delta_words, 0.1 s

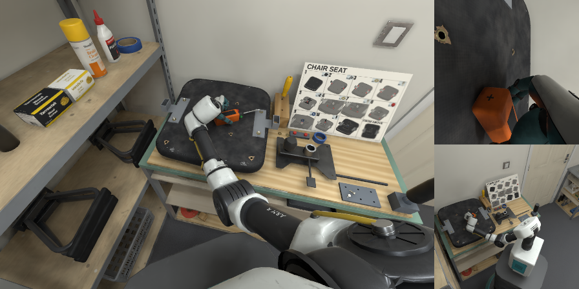R 45 555 610, 63 74 23, -35 0 94, 66, tips 15 6 125, 24 87 125, 6 88 125, -10 41 66, -21 39 59. Base. Head -20 50. Camera 677, 0 78 63, 100 -1 0

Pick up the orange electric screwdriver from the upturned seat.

R right 0 close 9t500504500i500494500m500495500r500500500l501500500 B500500500
